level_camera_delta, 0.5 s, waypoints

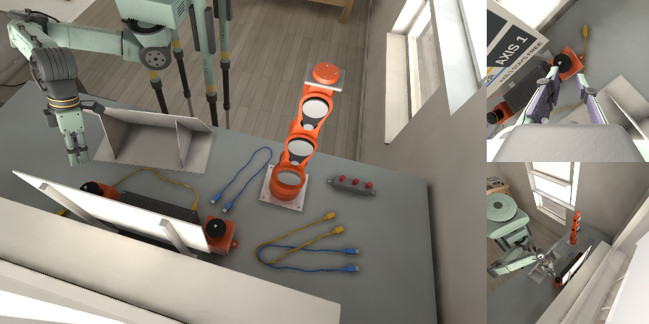R -440 629 393, -13 91 -40, -60 25 76, 30. Base. Camera 860, 2 86 51, 100 -3 0

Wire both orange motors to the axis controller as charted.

R500500500500499499500 B502462503
